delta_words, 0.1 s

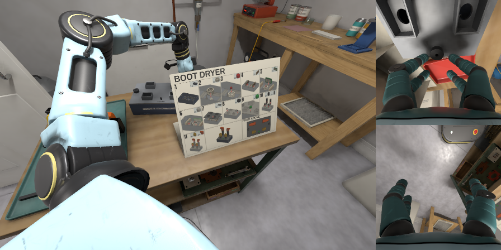R 413 290 -10, 0 100 0, -74 0 67, 112, tips 19 -66 131, 19 66 131, -19 66 131, -19 -66 131. L 14 360 583, 25 97 -1, 4 0 100, 36, tips 19 27 131, 19 -26 131, -19 -26 131, -19 25 131. Base. Head 42 48. Camera 473, 0 75 67, 100 0 0

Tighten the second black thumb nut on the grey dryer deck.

R right 0 L away 3 ccw 13 open 1t500500500i500499500m500500500r500500500 B500500500
